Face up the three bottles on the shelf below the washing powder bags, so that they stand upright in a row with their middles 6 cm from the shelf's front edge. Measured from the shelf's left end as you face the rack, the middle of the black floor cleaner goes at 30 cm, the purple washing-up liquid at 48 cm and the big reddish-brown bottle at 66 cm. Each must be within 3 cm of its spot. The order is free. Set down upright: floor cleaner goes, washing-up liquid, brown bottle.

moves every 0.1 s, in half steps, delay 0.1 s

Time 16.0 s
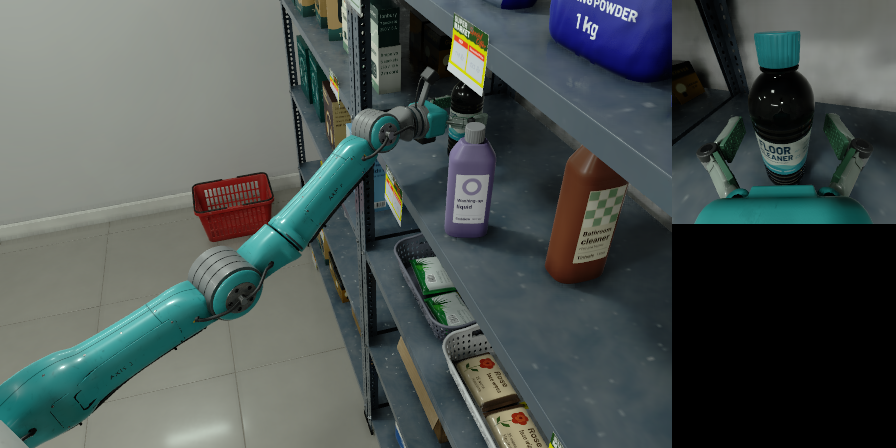C537 R562638522585512552552500415096

R498496498500500500460
R496496497500500500460
hold
hold
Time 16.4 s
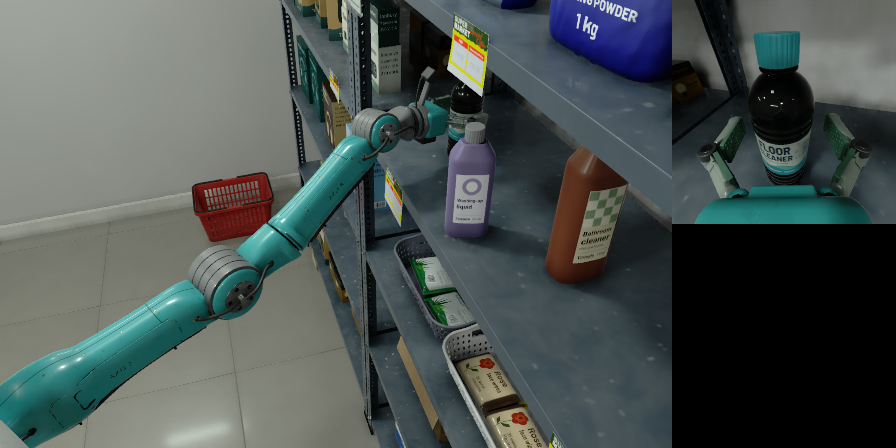C537 R562638522585512552552500415095

R496496497500500498460
R496496497500500498460
R498498498500500500490
R498498498500500500490
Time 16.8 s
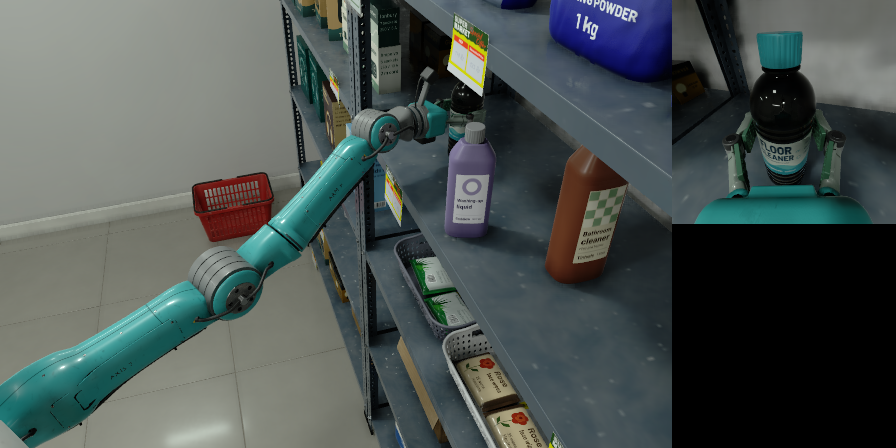C537 R562638522585511552552500415065

R499498496502500500490
hold
R496498497500500500500
hold
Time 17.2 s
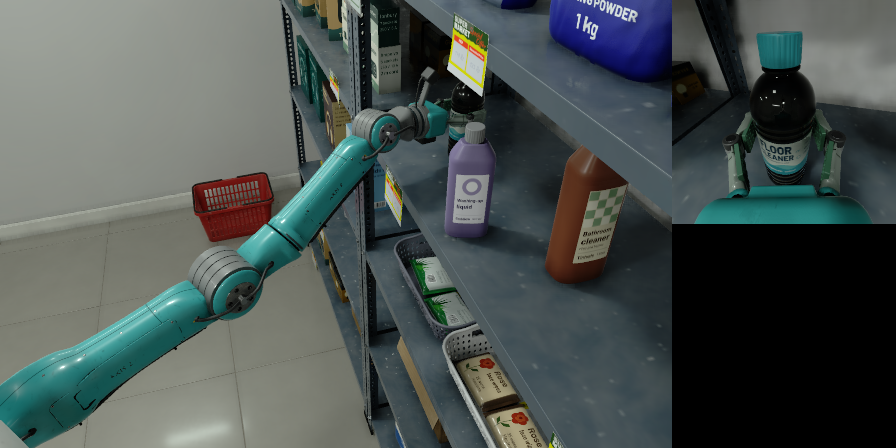C537 R562638522585512552552500415065

hold
hold
R497482495
R493470491
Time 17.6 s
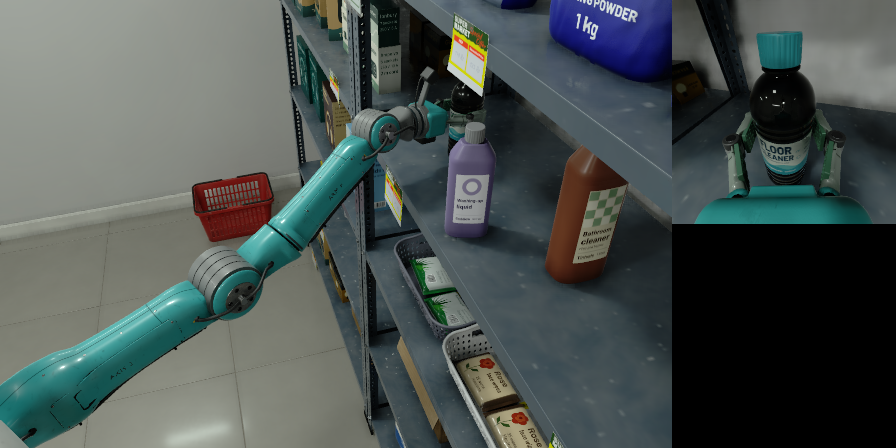C537 R562638522585512552552500415065

R476462474
R460470461
R451482452
R444488445
